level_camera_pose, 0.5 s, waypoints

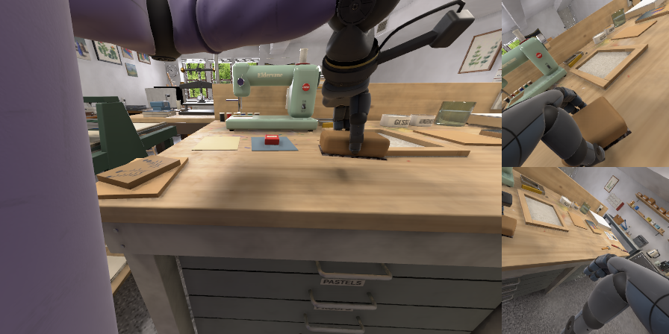R 271 -54 4, 0 100 0, 85 0 53, 83, tips 17 -11 104, 26 92 107, 7 92 107. L 179 76 300, 17 98 -4, -25 0 -97, 58, tips 17 -5 106, 26 -79 106, 7 -79 106. Camera 145, 0 40 92, 100 0 0
R568487251500600500585500553083t500500500i500500500m500500500 L545519325517598496475500403058t500500500i500500500m500500500

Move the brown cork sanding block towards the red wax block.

L535530325517598495470500405044t501476497i500517498m500509499
